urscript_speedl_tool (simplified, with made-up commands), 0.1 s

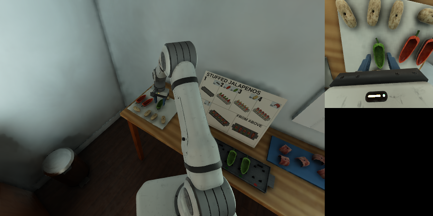R -17 699 670, 0 100 0, -94 0 35, 47. Base. Head -9 48. Camera 1568, 0 75 66, 100 0 0

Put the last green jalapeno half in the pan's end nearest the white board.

speedl(in_tool([-0.007, -0.007, 0.047, 0.00, 0.00, 0.00]), a=5)
rq_move(146)
set_base([0.000, 0.000, 0.00])
set_head([0.00, 0.00])
